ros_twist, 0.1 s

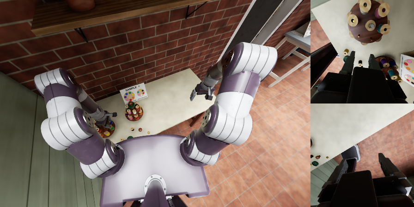R 384 -340 1132, 0 0 -100, 0 -100 0, 94. L 323 312 976, 1 0 -100, 99 -15 1, 43. Base. Camera 9 -7 1745, 51 -5 -86, -10 -100 0

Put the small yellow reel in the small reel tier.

right_twist: {linear: {x: 0.001, y: 0.004, z: 0.001}, angular: {x: 0.00, y: 0.00, z: 0.00}}
right_gripper: {position: 0.094}
left_twist: {linear: {x: 0.001, y: 0.004, z: -0.001}, angular: {x: 0.00, y: 0.00, z: 0.00}}
left_gripper: {position: 0.043}
cmd_vel: {linear: {x: -0.272, y: 0.037}, angular: {z: 0.00}}
